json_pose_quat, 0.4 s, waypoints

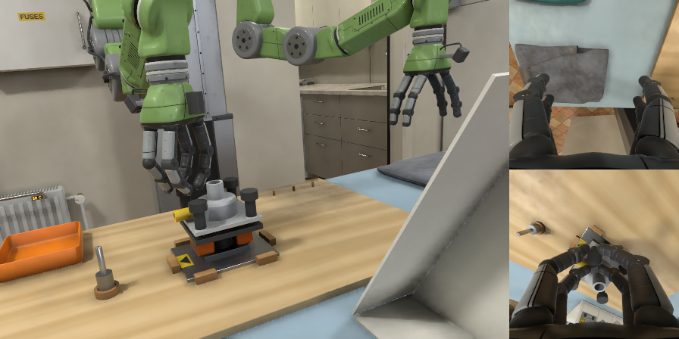R 534 -175 126, 0 0 -100, -60 80 0, 10, tips 19 -13 146, 18 13 146, -18 13 147, -18 -13 147. L 478 386 153, 0 0 -100, 0 -100 0, 126, tips 18 74 147, 18 -74 147, -18 -74 147, -18 74 147. Base. Camera 1091 -290 280, -89 38 -25, 41 91 -9
{"right": {"position": [0.534, -0.175, 0.126], "rotation": [0.001, -0.315, 0.949, -0.002], "gripper": 0.010, "thumb": [0.019, -0.013, 0.146], "index": [0.018, 0.013, 0.146], "middle": [-0.018, 0.013, 0.147], "ring": [-0.018, -0.013, 0.147]}, "left": {"position": [0.478, 0.386, 0.153], "rotation": [0.000, 1.000, 0.000, -0.001], "gripper": 0.126, "thumb": [0.018, 0.074, 0.147], "index": [0.018, -0.074, 0.147], "middle": [-0.018, -0.074, 0.147], "ring": [-0.018, 0.074, 0.147]}, "base": [0.000, 0.000, 0.000]}

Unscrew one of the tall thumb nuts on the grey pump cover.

{"right": {"rotation": [0.000, 0.156, 0.988, 0.001], "middle": [-0.018, 0.012, 0.147]}, "left": {"rotation": [0.000, 1.000, 0.000, 0.000]}}
